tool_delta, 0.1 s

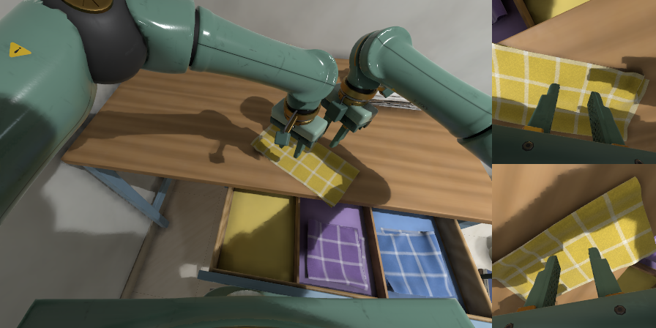R 216 400 343, -10 99 -6, 50 0 -87, 36. L 114 408 313, 4 100 4, -72 0 69, 36. Base. Head 0 57. Camera 1275, 0 84 54, 100 0 0

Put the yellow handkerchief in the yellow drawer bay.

R508485508499499484500 L499488504500500500500 B500500500
